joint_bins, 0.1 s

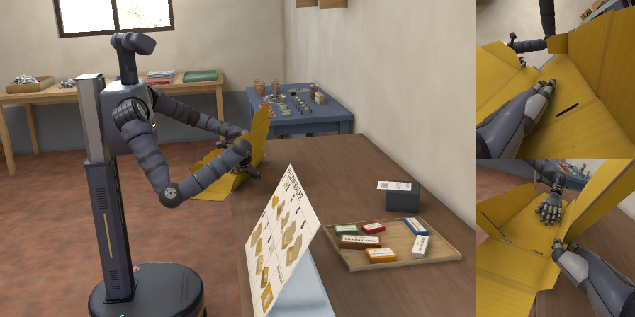R joints 24 28 -15 103 -112 98 156, 453 -169 806, -31 7 -95, 47 88 -8, 41, tips 59 94 70, 25 148 92, 4 153 102, -18 145 97, -40 123 85. L joints 48 42 -68 78 120 -67 -92, 471 127 735, -7 -32 -94, 25 91 -33, 31, tips 56 -104 74, 27 -145 95, 5 -155 100, -17 -146 96, -40 -123 85. Torso joints 631. Base. Camera 386 -2010 1517, 4 95 -31, 100 -6 -6

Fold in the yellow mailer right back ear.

131 127 129 118 134 132 127 106 128 128 128 128 126 130 128 128 128 128 128 128 128 128 128 128 128 128 128 128 128 128 76 128 128 128 128 128 129 128 128 128 128 128 128 128 128 128 128 128 128 128
